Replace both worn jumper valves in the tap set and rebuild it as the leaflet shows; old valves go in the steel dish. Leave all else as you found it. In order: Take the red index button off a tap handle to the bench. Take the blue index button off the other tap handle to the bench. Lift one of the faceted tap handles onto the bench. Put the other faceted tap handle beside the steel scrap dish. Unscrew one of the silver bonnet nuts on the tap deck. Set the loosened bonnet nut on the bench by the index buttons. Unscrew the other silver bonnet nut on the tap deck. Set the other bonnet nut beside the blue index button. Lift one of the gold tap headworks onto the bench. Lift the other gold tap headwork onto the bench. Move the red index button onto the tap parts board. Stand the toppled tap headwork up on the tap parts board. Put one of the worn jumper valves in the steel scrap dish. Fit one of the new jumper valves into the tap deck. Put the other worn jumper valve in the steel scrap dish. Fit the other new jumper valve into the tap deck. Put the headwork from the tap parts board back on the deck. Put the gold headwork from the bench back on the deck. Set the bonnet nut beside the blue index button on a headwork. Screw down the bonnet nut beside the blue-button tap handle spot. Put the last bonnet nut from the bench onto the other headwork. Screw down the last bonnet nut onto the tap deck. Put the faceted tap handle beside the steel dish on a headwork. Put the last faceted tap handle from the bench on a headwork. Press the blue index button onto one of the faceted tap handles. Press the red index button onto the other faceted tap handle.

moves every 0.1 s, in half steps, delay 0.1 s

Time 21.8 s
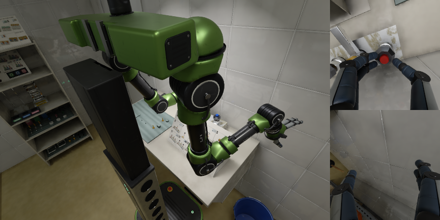C538 R635663387582550527543414529126t500425646i512574647m488574647e522652350 L537697513501600495468505595032t500525645i512476646m488476646e471644450

hold
hold
hold
L498500501
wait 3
Lt500496500i500504500m500504500
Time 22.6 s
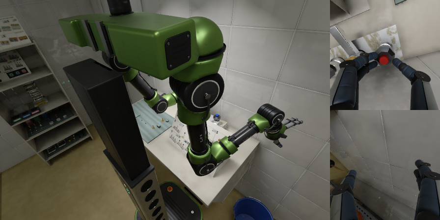C538 R635663387582550527543414529126t500425646i512574647m488574647e522652350 L537697513502600495468505595032t500525645i512476646m488476646e471644450

Lt500495500
Lt500495500i500505500m500505500
Lt500495500i500505500m500505500
Lt500495500i500505500m500505500
Lt500495500i500505500m500505500
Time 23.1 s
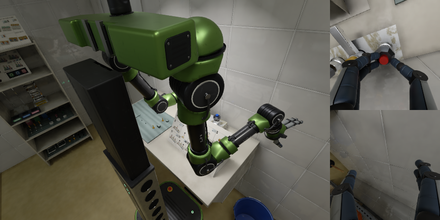C538 R635663387582550527543414529126t500425646i512574647m488574647e522652350 L537697513502600495468505595023t500521645i512480646m488480646e471644450

Lt500495500i500505500m500505500
Lt500495500i500499500m500505500
Lt500496498i500503499m500503499
Lt500488494i500509496m500508496
Lt500485493i500513495m500511495
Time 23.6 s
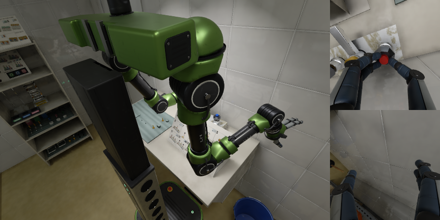C538 R635663387582550527543414529126t500425646i512574647m488574647e522652350 L537697513502600495468505595015t500516646i512483647m488485647e471644450

Lt500486494
Li500512496m500511496
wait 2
L499494498
L499490498
L499482498
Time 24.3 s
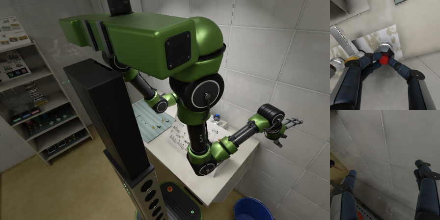C538 R635663387582550527543414529126t500425646i512574647m488574647e522652350 L537697513501600495468505595012t500514645i512485646m488486646e471644450

L497476499t500486494i500512496m500512496
L497476499t500484493i500514495m500513495
Lt500487495i500512496m500511496
hold
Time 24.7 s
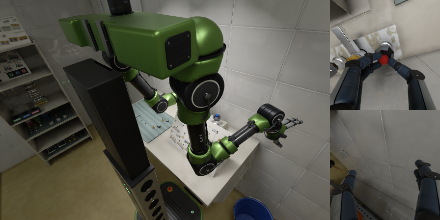C538 R635663387582550527543414529126t500425646i512574647m488574647e521652350 L537695513502600495468505595011t500514645i512485646m488486646e471644450

hold
hold
hold
L484488508499496498500
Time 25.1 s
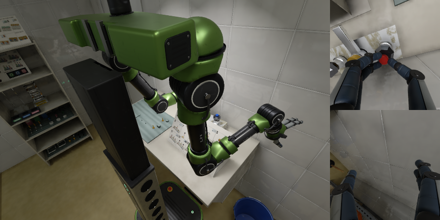C538 R635663387582550527543414529126t500425646i512574647m488574647e522652350 L537694513502600495468505595012t500514645i512485647m488486646e471644450

L469484518499492498500
L443496537500486500500
L421520554500480500500
L405544564500476500500
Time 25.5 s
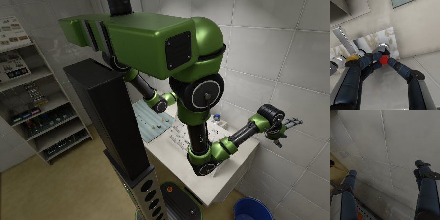C538 R635663387582550527543414529126t500425646i512574647m488574647e522652350 L534693516502600495465506594012t500514645i512485647m488486646e470644450

L401562568500474500500
L401572568500474500500
L404578565500474500500
L407584563500474500500t500485493i500514494m500512495
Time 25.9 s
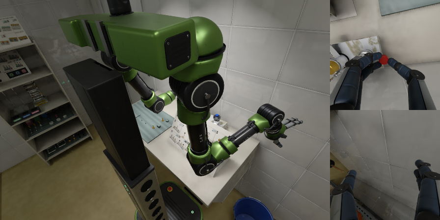C538 R635663387582550527543414529126t500425646i512574647m488574647e522652350 L519701526503600495453506588012t500514645i512485647m488486646e464645453

L410590561503476501500t500483492i500515493m500514494
L414594559503476501500t500481491i500517493m500515494
L420598553503478501500
L433598544502482499500
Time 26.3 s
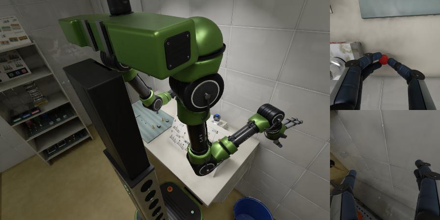C538 R635663387582550527543414529126t500425646i512574647m488574647e522652350 L506715536503600495442506581011t500514644i512485646m488486646e461645457

L449592531500486500500
L469572518
L484548508
L494526501
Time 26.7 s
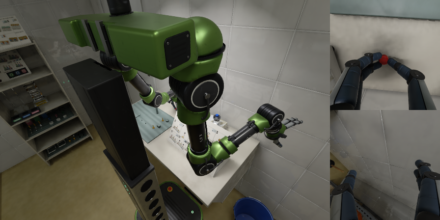C538 R635663387582550527543414529126t500425646i512574647m488574647e522652350 L497729542504600495435506576011t500514644i512485646m488487646e462642463

Lt500484493i500515494m500513495
Lt500488495i500512495m500510496
Lt500487494i500514494m500512495
Lt500484493i500516493m500514494
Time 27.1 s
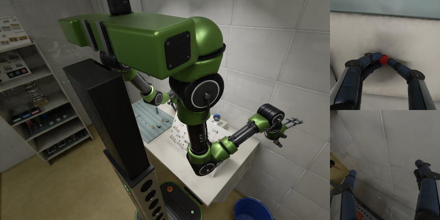C538 R635663387582550527543414529126t500425646i512574647m488574647e522652350 L496732542504600496435506575011t500513644i512485646m488486646e463642465

Lt500482492i500518492m500515493
Lt500487495i500513495m500512496
Lt500496499i500505499m500504499
L498500497t500501500i500499500m500499500
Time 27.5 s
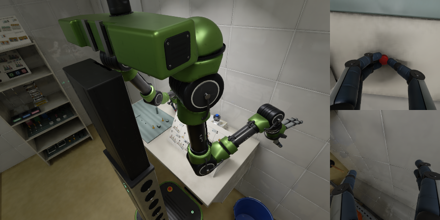C538 R635663387582550527543414529126t500425646i512574647m488574647e522652350 L496732542504600496435506575011t500513644i512485646m488486646e463642465

Lt500503500i500498500m500498500
L499496498t500504500i500497499m500497499
L499482498t500505500i500497499m500497499
L498460497t500510501i500493500m500491500
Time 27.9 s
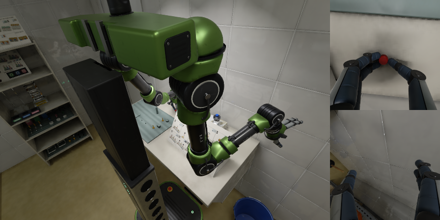C538 R635663387582550527543414529126t500425646i512574647m488574647e522652350 L496732542504600496435506576016t500515644i512482647m488483646e463642464

L506428490500502500500i500494500m500493500
L515400482502506499500t500506501i500496500
L533382469500510500500m500498500
L548380455500516500500
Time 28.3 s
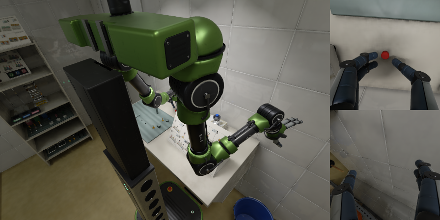C538 R635663387582550527543414529126t500425646i512574647m488574647e522652350 L497724542504600496435506576031t500524645i512476646m488476646e461644461

L565388440500520500500
L576398429500524500500
L584412419498526501500
L591422415497528499500
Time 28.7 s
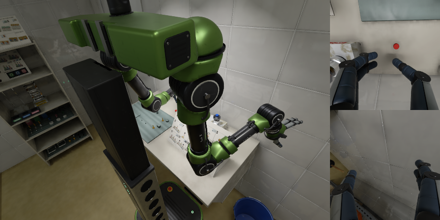C538 R635663387582550527543414529126t500425646i512574647m488574647e522652350 L506706534503600496443505582032t500525645i512475646m488476646e460646454

L595434410497530499500
L599444408499532498500
L602452406500532500500
L604458405500532500500
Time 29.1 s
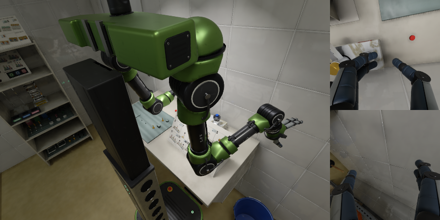C538 R635663387582550527543414529126t500425646i512574647m488574647e522652350 L520695521503600495456505590032t500525645i512475646m488476646e463647449

L606464404500532500500
L605470402499532498500
L605474402499532498500
L606480401497532499500
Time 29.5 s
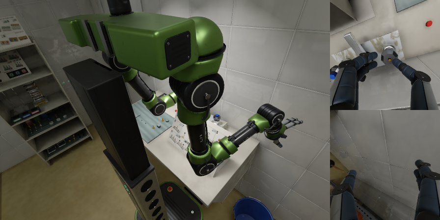C538 R635663387582550527543414529126t500425646i512574647m488574647e522652350 L537690506501600496472505596032t500525645i512475646m488476646e469646446

L606484401497532499500
L606488401499530498500
L606494401499530498500
L605500402499528498500
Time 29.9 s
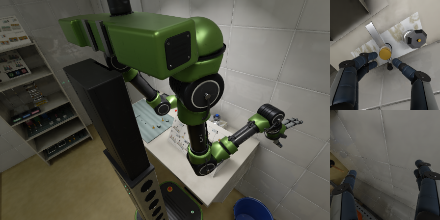C538 R635663387582550527543414529126t500425646i512574647m488574647e522652350 L554687491501600495489505599032t500525645i512475646m488476646e476643443

L595508413499524498500
L577514426500520500500
L550512451
L526506473
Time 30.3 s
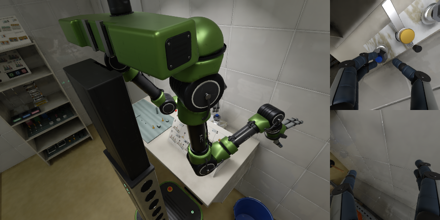C538 R635663387582550527543414529126t500425646i512574647m488574647e522652350 L569688477500600495502505600032t500525645i512475646m488476646e486639440

L507502489499504498500
hold
hold
hold
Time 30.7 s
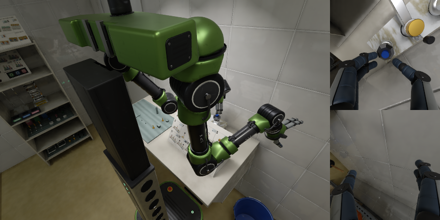C538 R635663387582550527543414529126t500425646i512574647m488574647e522652350 L573689474500600495506505600032t500525645i512475646m488476646e488638439

hold
hold
L498498501
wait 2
L498516504
L498536504
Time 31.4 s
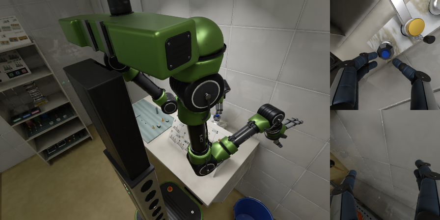C538 R635663387582550527543414529126t500425646i512574647m488574647e522652350 L573689474500600494506506600032t500525645i512475646m488476646e488638439

L498546504502498499500
L497544502
L496530500
L496516500500500500500
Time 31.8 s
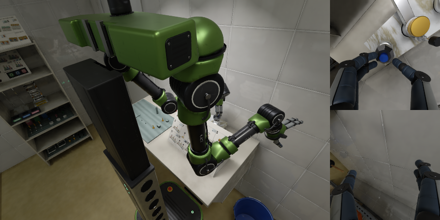C538 R635663387582550527543414529126t500425646i512574647m488574647e522652350 L573695475500600495505505600032t500525645i512475646m488476646e488638439

hold
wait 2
L499500498
L498500497
hold
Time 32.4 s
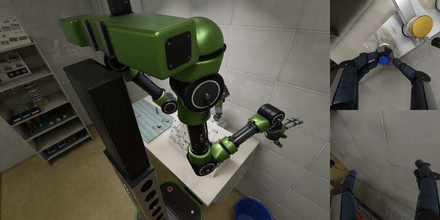C538 R635663387582550527543414529126t500425646i512574647m488574647e522652350 L573697475500600495505505600032t500525645i512475646m488476646e488638439

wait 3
Lt500496500i500504500m500504500
hold
Lt500496500
Lt500496500i500504500m500504500
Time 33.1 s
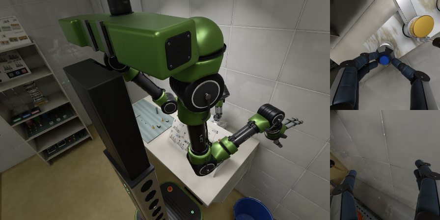C538 R635663387582550527543414529126t500425646i512574647m488574647e522652350 L573697474500600495505505600028t500523645i512478646m488478646e488638439

Lt500496500i500504500m500504500
Lt500496500i500504500
Lt500496500i500504500m500504500
Lt500496500i500504500m500504500
Lt500501500i500504500
Li500499500m500504500
Lt500496498i500503499m500502499
Lt500487495i500509497m500508497
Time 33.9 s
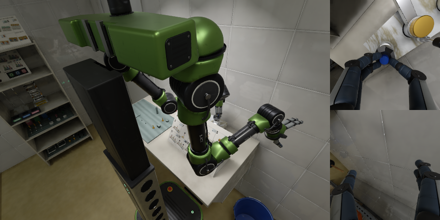C538 R635663387582550527543414529126t500425646i512574647m488574647e522652350 L573697474500600495506505600015t500517645i512484646m488485646e488638439

Lt500481492i500514495m500512495
Lt500486495i500511496m500510496
Lm500510496
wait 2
L497494499
L497490499
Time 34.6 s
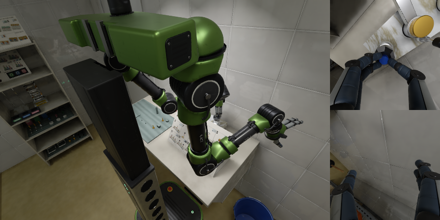C538 R635663387582550527543414529126t500425646i512574647m488574647e522652350 L573697474500600495505505600012t500514644i512485646m488486646e488638439

L497482499
L497476499t500486494i500512495m500512495
L497476499t500483492i500513494m500513494
Lt500484493
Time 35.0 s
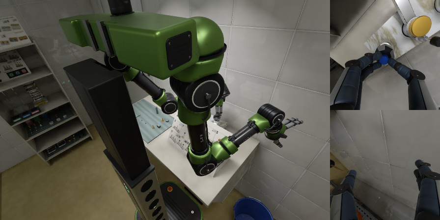C538 R635663387582550527543414529126t500425646i512574647m488574647e522652350 L573695474500600495505505600011t500514644i512485646m488486646e488638439

Lm500513495
hold
hold
hold
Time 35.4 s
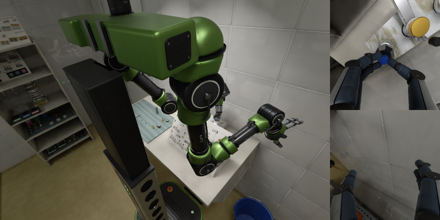C538 R635663387582550527543414529126t500425646i512574647m488574647e522652350 L573694474500600495506505600011t500514644i512485646m488486646e488638439

L476488522500502500500
L452478545
L425474573
L404474590
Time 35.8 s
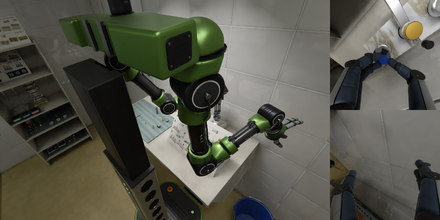C538 R635663387582550527543414529126t500425646i512574647m488574647e522652350 L569692478500600495506505600011t500514644i512485646m488486646e486639440

L393480601
L389484606t500484493i500514495m500514495
L387492607501498502500t500483492i500515494m500515494
L387498607
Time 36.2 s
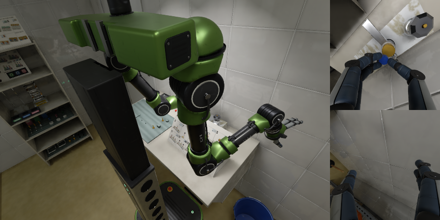C538 R635663387582550527543414529126t500425646i512574647m488574647e522652350 L554689493500600495506505600011t500514644i512485646m488486646e476644443

L387506607501496502500
L387512607500496500500
L389524606500496500500
L390534605500496500500
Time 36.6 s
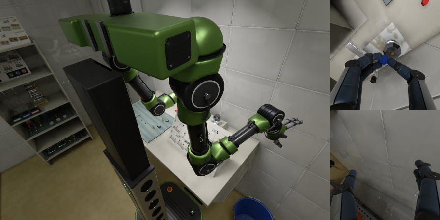C538 R635663387582550527543414529126t500425646i512574647m488574647e522652350 L537690510500600494504506600011t500514644i512485646m488486646e467646446

L395550600503496501500
L399564596503496501500
L408582588503496501500
L418598577
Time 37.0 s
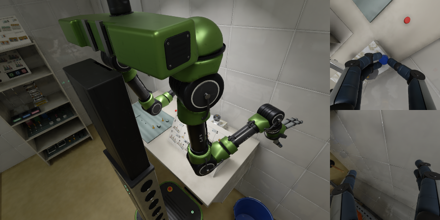C538 R635663387582550527543414529126t500425646i512574647m488574647e522652350 L521698526500600494502506600011t500514644i512485646m488486646e461647449

L432616562
L447628548502498499500
L465630530
L480622517
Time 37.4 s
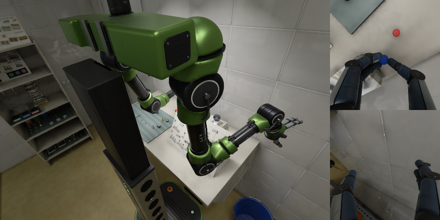C538 R635663387582550527543414529126t500425646i512574647m488574647e522652350 L510716536499600494501506600011t500514644i512485646m488486646e458647453

L490596503
L496564500
L498534497
hold
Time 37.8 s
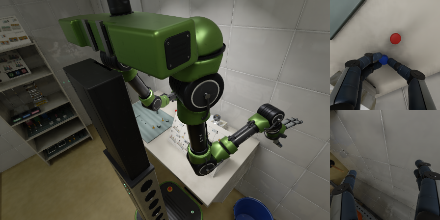C538 R635663387582550527543414529126t500425646i512574647m488574647e522652350 L509731537500600495501505600011t500514644i512485646m488486646e460645457

L499504498500500500500
hold
hold
hold
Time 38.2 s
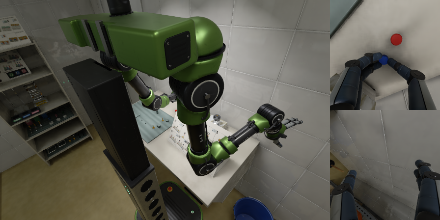C538 R635663387582550527543414529126t500425646i512574647m488574647e522652350 L509732537500600495501505600011t500514644i512485646m488486646e461645457

Lt500487495i500512496m500511496
L499496498t500496499i500504499m500504499
Lt500501500i500499500m500499500
L499494498t500502500i500498500m500498500
L499478498t500503500i500497500m500497500
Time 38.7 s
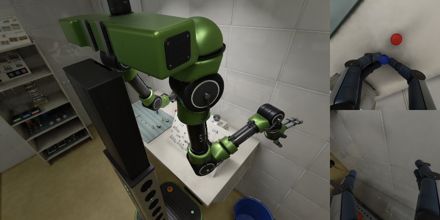C538 R635663387582550527543414529126t500425646i512574647m488574647e522652350 L509732537500600495501505600014t500516645i512484646m488485646e461645457

L499458498t500504500i500496500m500496500
L505424492t500514500i500486500m500486500
L513398483500502500500t500521501i500480500m500479500
L530380468500506500500t500522501i500479500m500478500
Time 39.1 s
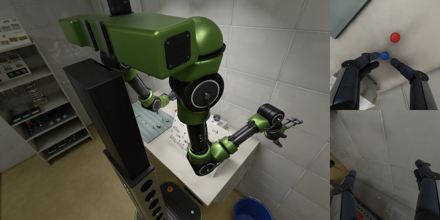C538 R635663387582550527543414529126t500425646i512574647m488574647e522652350 L509727537500600495501505600024t500521645i512479646m488480646e460646455

L544376453502510499500
L560384436500514500500t500508500
L571394425500516500500
L582408416500518500500
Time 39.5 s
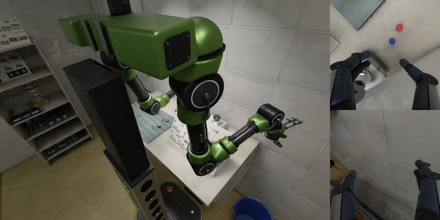C538 R635663387582550527543414529126t500425646i512574647m488574647e522652350 L516707530500600496506504600066t500542646i512459646m488459646e458648450

L588418410502520499500
L592430405502520499500
L597440400502520499500
L599450397500522500500
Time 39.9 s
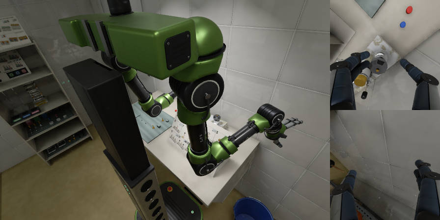C538 R635663387582550527543414529126t500425646i512574647m488574647e522652350 L530694516499600497516503599067t500543645i512459646m488458646e461648446

L601458396500522500500
L602468395502522499500
L604478394502520499500
L603488392502520499500
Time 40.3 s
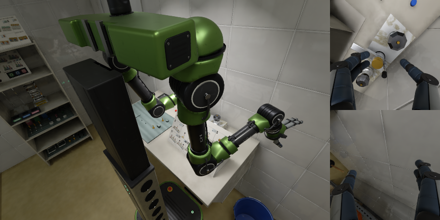C538 R635663387582550527543414529126t500425646i512574647m488574647e522652350 L546688501499600498528502596067t500543645i512459646m488458646e466647443

L603500392502520499500
L602518395502520499500
L597538400501518497500
L581562417501514497500
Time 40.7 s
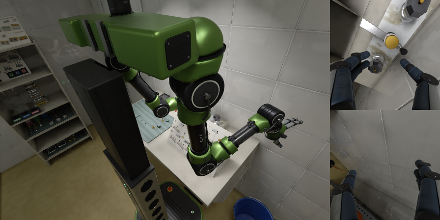C538 R635663387582550527543414529126t500425646i512574647m488574647e522652350 L563689484499600500538501593067t500543645i512459646m488458646e474645440

L559578435501510497500
L535576458
L515564479
L505540492499502498500
